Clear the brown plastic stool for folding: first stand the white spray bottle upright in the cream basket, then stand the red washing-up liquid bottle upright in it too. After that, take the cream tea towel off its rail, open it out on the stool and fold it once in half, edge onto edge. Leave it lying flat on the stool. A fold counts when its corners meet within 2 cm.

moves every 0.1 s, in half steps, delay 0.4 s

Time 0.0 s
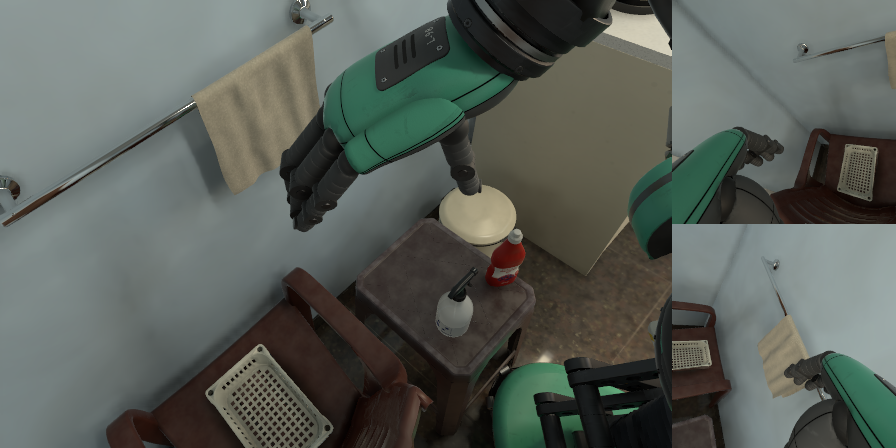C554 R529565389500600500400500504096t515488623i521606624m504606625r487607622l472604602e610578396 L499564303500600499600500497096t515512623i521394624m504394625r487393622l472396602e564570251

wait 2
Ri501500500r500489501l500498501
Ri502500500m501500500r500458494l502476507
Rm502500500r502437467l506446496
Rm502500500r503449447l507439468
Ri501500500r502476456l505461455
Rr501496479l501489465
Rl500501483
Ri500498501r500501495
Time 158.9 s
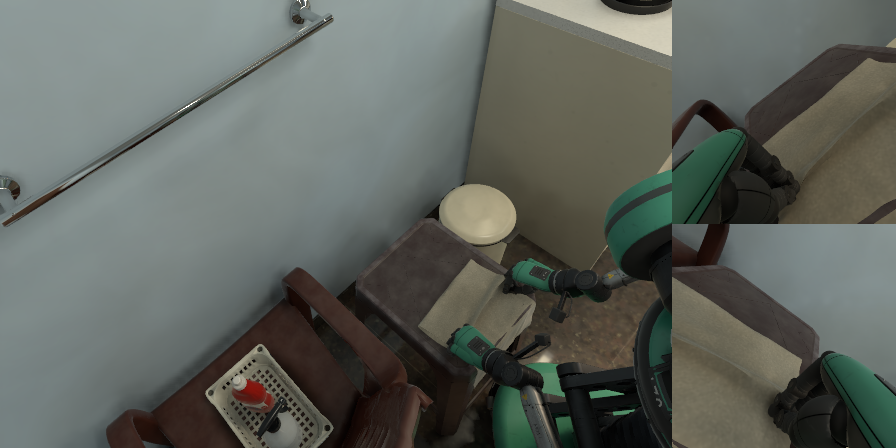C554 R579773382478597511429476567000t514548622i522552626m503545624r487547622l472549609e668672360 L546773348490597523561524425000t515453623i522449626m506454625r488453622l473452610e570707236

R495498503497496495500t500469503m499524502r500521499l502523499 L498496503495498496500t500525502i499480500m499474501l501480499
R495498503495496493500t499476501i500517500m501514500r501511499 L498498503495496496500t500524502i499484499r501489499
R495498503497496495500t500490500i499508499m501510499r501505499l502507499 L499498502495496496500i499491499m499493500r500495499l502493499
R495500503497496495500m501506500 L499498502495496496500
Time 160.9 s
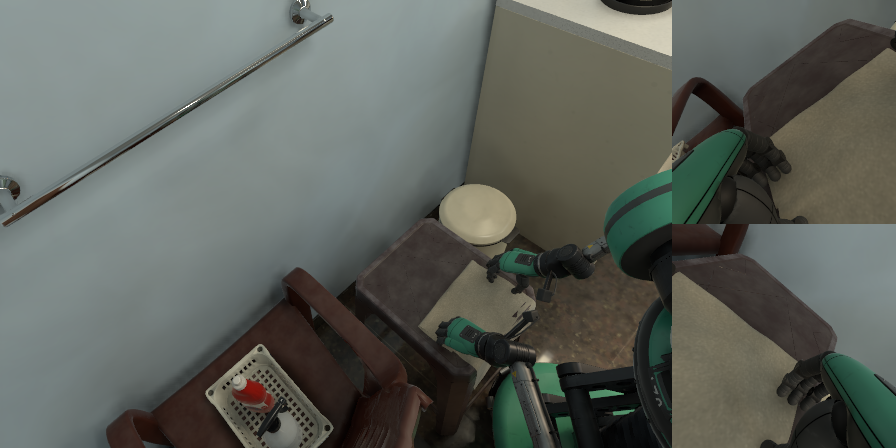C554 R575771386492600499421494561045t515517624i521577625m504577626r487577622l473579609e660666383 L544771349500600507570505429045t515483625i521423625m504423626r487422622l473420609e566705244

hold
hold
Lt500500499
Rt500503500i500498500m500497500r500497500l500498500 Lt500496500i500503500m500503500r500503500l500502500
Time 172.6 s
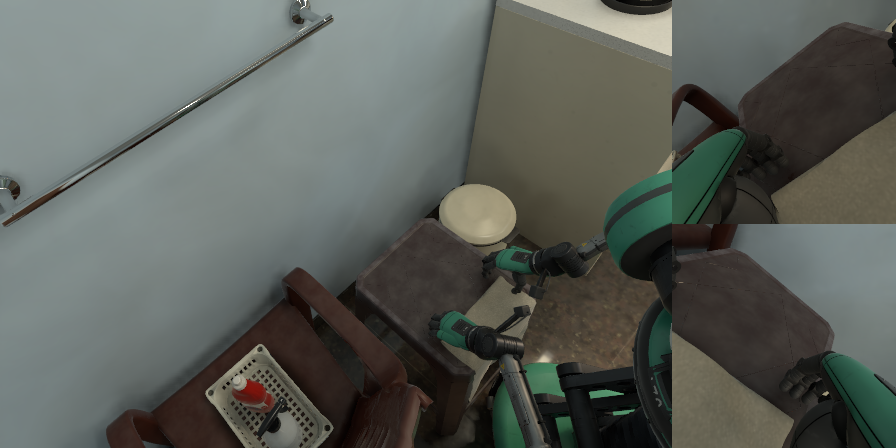C554 R574771387494600499424496565063t515507624i521586625m504586625r488586621l472588609e659667384 L541770352501600507567504425063t515493625i521415625m504414625r488414621l473412609e564702248

R501510498512500514500 L500510500511500512500
R495506503508500512500e511520463 L495506503509500507500
R486504514 L485504516506500505500
R476504524 L474504526
R468504533 L469504532
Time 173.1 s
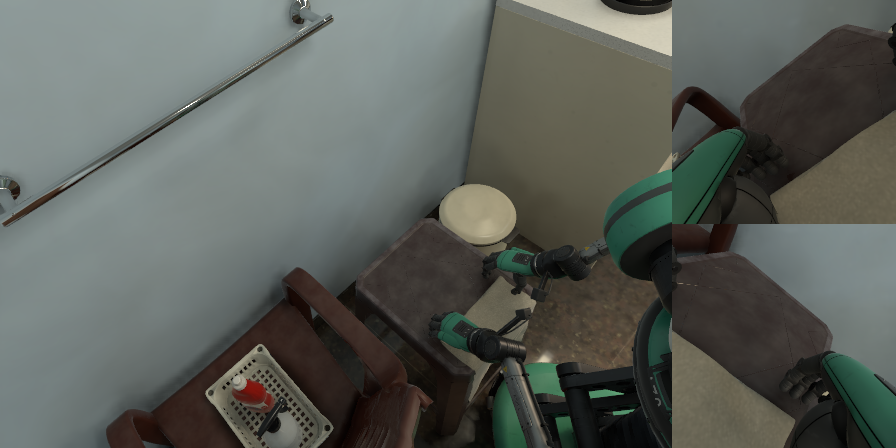C554 R574771387490599502424491565063t515507624i521586625m504586625r488586621l472588609e661669379 L541772352497599510566510426063t515493625i521415625m504414625r488414621l473412609e565704246

R469504536t500502500 L467504532t500498500
R467504535t500503500 L467504532t500497500
R468504533t500503501 L467504532
R467504535t500504501 L468504531t500497500
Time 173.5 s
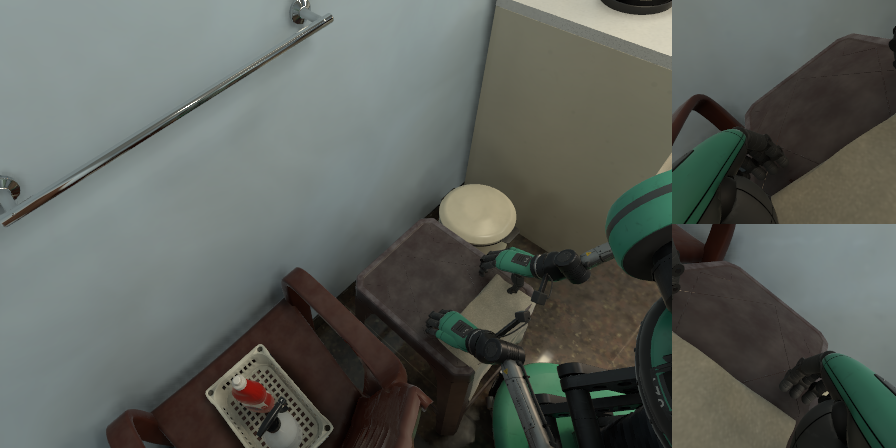C554 R571772390485599505425485564065t515506624i521586625m504586625r488586621l472588609e660672378 L538772356494599515566516426065t515494624i521415625m504414625r488414621l473412609e566702251

R470504535 L474504526t500497500
R481504523 L484504513t500497500
R491504511
Rt499504500 Lt501497500
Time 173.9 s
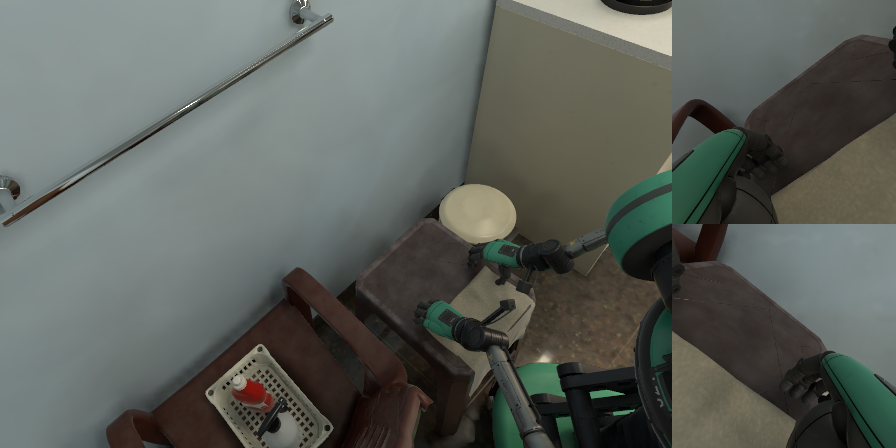C554 R565772396485599505425485564065t515506624i521586625m504586625r488586621l472588609e656673383 L532772362494599515566515426064t515494624i521415625m504414625r488414621l473412609e565699258

hold
Rt499503500
Lt500499500
hold
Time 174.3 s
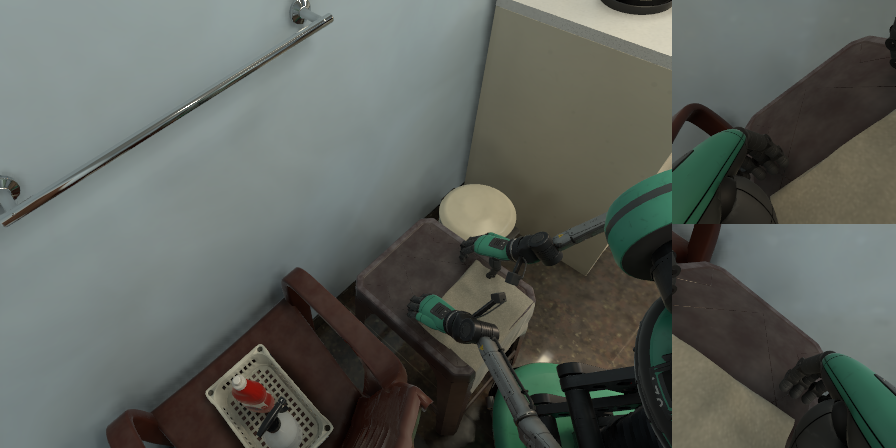C554 R561772401485599505425485564063t516507625i521586625m504586625r488586621l472588609e653674387 L529772366494599515566515426063t515492624i521415625m504414625r488414621l473412609e565697263

Lt500500501
Rt499501500
hold
hold
